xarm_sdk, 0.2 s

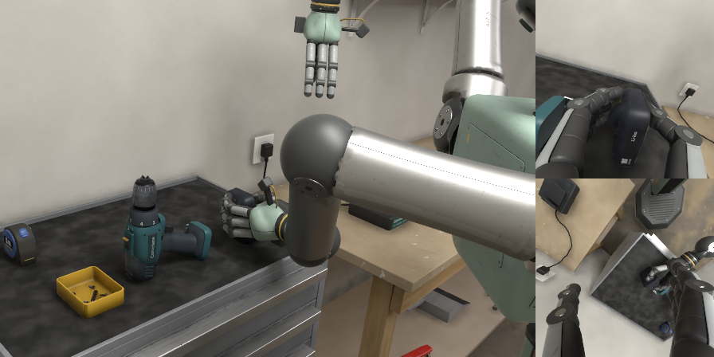R 346 -425 333, 0 0 -100, 0 100 0, 126, tips 0 -75 145, 23 74 147, 0 74 147, -23 74 147. L 492 -306 87, 63 -77 -11, -74 -63 23, 44, tips 0 35 145, 23 -12 147, 0 -27 148, -23 -31 146. Camera 501 738 559, -6 -93 -36, -100 3 9
right.set_servo_cartesian([346.2, -425.4, 332.9, 179.9, -0.1, 180.0])
right.set_gripper_position(850)
right.move_thumb(0.0, -75.3, 145.1)
right.move_index(23.0, 73.6, 146.7)
right.move_middle(0.0, 73.6, 146.7)
right.move_ring(-23.0, 73.6, 146.7)
left.set_servo_cartesian([492.4, -306.4, 87.4, 115.8, -74.9, 14.2])
left.set_gripper_position(299)
left.move_thumb(0.0, 34.9, 144.5)
left.move_index(23.0, -12.1, 147.1)
left.move_middle(0.0, -27.1, 147.6)
left.move_ring(-23.0, -31.3, 146.2)

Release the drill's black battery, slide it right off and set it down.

right.set_servo_cartesian([346.1, -425.4, 332.9, 179.9, -0.1, 180.0])
left.set_servo_cartesian([492.0, -306.3, 87.3, 115.8, -74.9, 14.2])
left.set_gripper_position(308)
left.move_thumb(0.0, 35.9, 144.5)
left.move_index(23.0, -11.9, 146.9)
left.move_middle(0.0, -27.3, 147.6)
left.move_ring(-23.0, -33.3, 146.2)
